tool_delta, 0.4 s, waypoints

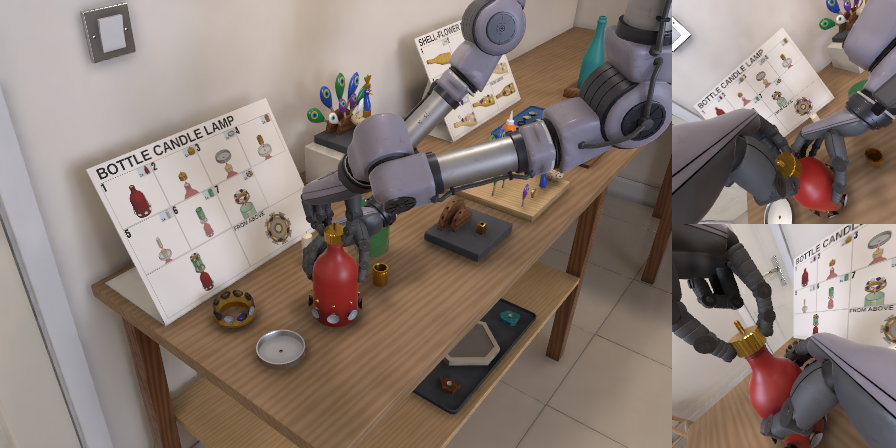R -3 652 859, -15 50 -85, -99 0 17, 73, tips 15 4 125, 25 93 127, 5 93 125, -15 90 121, -37 90 109. L -4 563 856, 0 100 0, 74 0 -67, 28, tips 15 -24 124, 22 -68 125, 5 -67 125, -12 -43 55, -28 -41 50. Base. Camera 742, 0 54 84, 100 1 0

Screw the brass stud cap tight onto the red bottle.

R500501500500500500485t501530497i499487500m500489499r500496500l500500500 L499499500500500601485t502487497i499508498m500506498r500500500l500500500 B500500500
